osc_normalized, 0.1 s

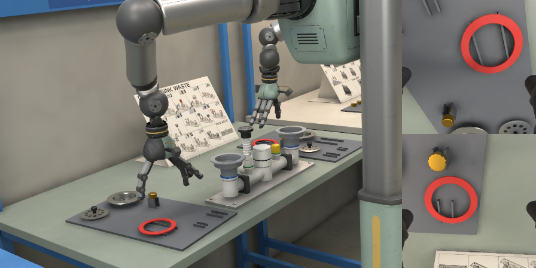R 516 -342 127, 7 -1 -100, -11 99 -2, 120, tips 0 -70 145, 23 103 129, 0 68 147, -23 101 131. L 365 386 121, 0 -2 -100, 30 95 -2, 121, tips 0 70 145, 23 -102 129, 0 -68 147, -23 -96 134. Base. Camera -706 1397 641, 65 -72 -25, -75 -65 -9

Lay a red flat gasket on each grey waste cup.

[0.080, -0.051, -0.081, 0.022, -0.009, -0.205, -0.91, 0.000, 0.000, 0.000, 0.000, 0.000, 0.000, 0.000, 0.000, 0.000, 0.000, 0.000, 0.000, 0.014, 0.062, -0.077, -0.001, 0.003, 0.036, -0.92, 0.000, 0.000, 0.000, 0.000, 0.000, 0.000, 0.000, 0.000, 0.000, 0.000, 0.000, 0.000, 0.000, 0.000, 0.000]
